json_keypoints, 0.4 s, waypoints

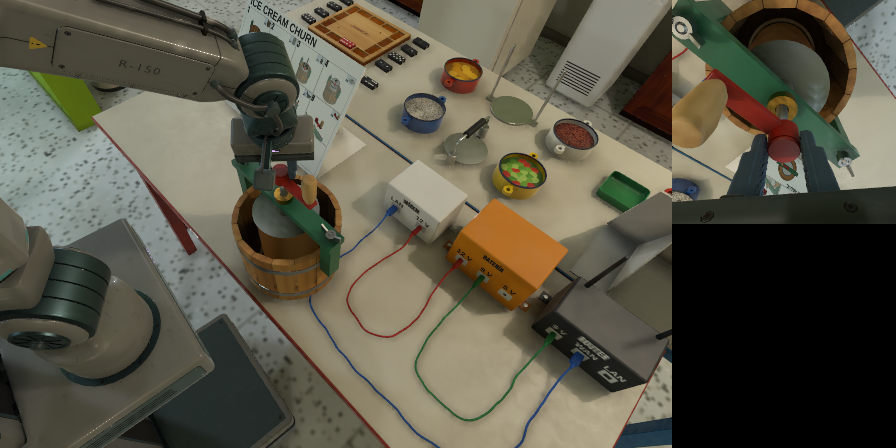R 418 -1 299, 14 19 -97, -83 55 -1, 27. Base. Camera 220 -376 786, 36 41 -84, 79 -61 4
{"arm": {"points": [401.7, -23.9, 415.2, 438.0, -14.0, 298.8, 398.6, 12.1, 298.4]}, "base": [0.0, 0.0, 0.000]}

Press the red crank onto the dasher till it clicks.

{"arm": {"points": [404.3, -26.6, 397.6, 427.8, -9.0, 280.8, 410.6, 2.2, 280.9]}, "base": [-0.1, 0.0, 0.000]}
